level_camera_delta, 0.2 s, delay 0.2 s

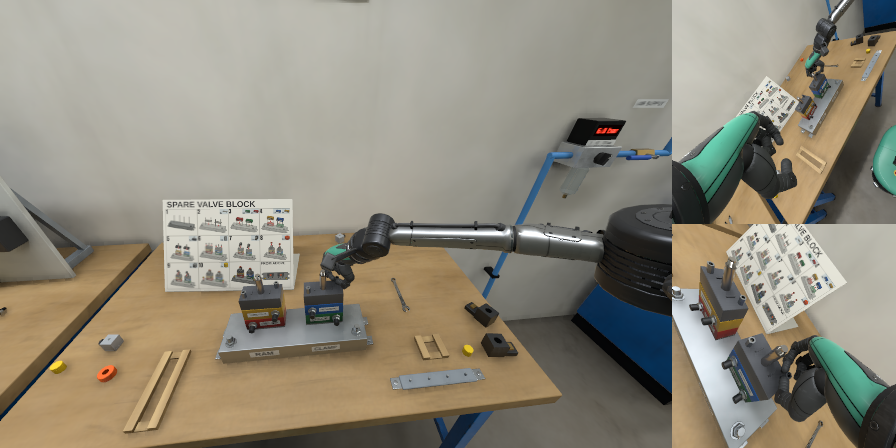R 6 438 433, 0 100 -1, -61 1 80, 0, tips 17 37 105, 21 57 107, 6 43 67, -9 40 60, -21 39 54. L -354 153 116, 0 100 0, -40 0 -91, 12, tips 17 -28 106, 17 -67 108, 6 -44 74, -10 -40 66, -21 -39 59. Base. Camera 600, 0 52 85, 100 -1 0

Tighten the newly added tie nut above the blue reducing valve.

R501501498500582499500t503511495i500487493m500501496r499501497l500501498 L500500500500500500501t500500500i500500500m500500501r500500500l500500500 B500500500
